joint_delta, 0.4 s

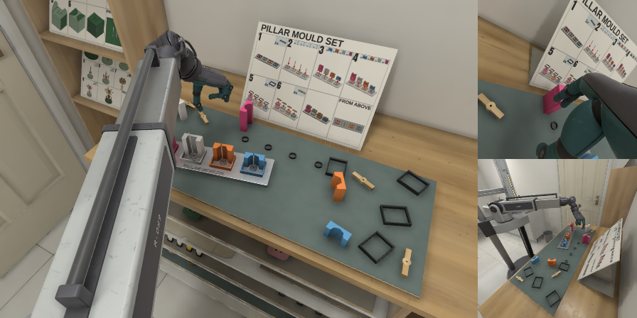R joints -46 89 191 -32 -72 62, 620 479 148, -2 -2 -100, 98 -19 -1, 68, tips 15 6 122, 24 89 123, 6 89 123, -8 32 78, -18 32 70. Torso joints 708. Base. Camera 158 -107 710, 46 49 -74, 70 -71 -3

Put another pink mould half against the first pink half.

R605485513663675149501t500500500i500500500m500499500r500499499l500500500 B500500500
